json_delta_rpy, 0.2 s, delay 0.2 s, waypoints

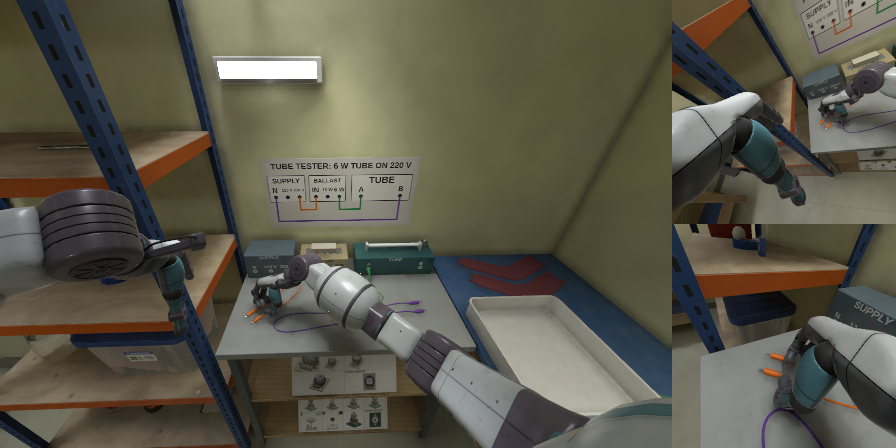R 799 -55 26, -18 39 -90, 91 42 0, 12, tips 24 35 133, 26 81 135, 9 54 93. L 594 93 362, 0 0 -100, -100 0 0, 119, tips 21 14 152, 30 -130 154, 6 -130 154. Base. Head -25 31. Camera 146 -37 743, 78 -36 -51, -42 -91 0

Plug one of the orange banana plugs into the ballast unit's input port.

{"right": {"position": {"x": -0.3, "y": -0.6, "z": -0.1}, "rotation": {"roll": -0.4, "pitch": 0.0, "yaw": -0.5}, "thumb": {"thumb_x": -0.1, "thumb_y": -0.2, "thumb_z": 0.3}, "index": {"index_x": 0.9, "index_y": 0.2, "index_z": -0.1}, "middle": {"middle_x": -0.8, "middle_y": 0.4, "middle_z": -0.6}}, "left": {"position": {"x": -0.3, "y": -0.3, "z": -0.5}}}
